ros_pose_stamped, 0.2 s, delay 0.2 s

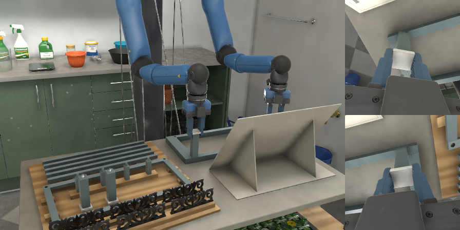R 503 -142 976, -1 0 -100, -22 -98 0, 33. L 566 212 982, 1 1 -100, -62 -79 -1, 33. Base. Camera 1412 -826 1492, -78 50 -37, 53 85 2
right_pose: {position: {x: 0.5031, y: -0.1422, z: 0.9764}, orientation: {x: 0.994, y: -0.110, z: -0.003, w: 0.001}}
right_gripper: {position: 0.0333}
left_pose: {position: {x: 0.5661, y: 0.2123, z: 0.9823}, orientation: {x: -0.945, y: 0.327, z: -0.003, w: 0.004}}
left_gripper: {position: 0.0333}
base: {forward: 0.0000, left: 0.0000, turn_left: 0.000}

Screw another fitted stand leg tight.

right_pose: {position: {x: 0.5033, y: -0.1423, z: 0.9755}, orientation: {x: 0.870, y: -0.492, z: -0.002, w: 0.002}}
right_gripper: {position: 0.0003}
left_pose: {position: {x: 0.5660, y: 0.2133, z: 0.9820}, orientation: {x: -0.860, y: 0.511, z: -0.004, w: 0.003}}
left_gripper: {position: 0.0233}
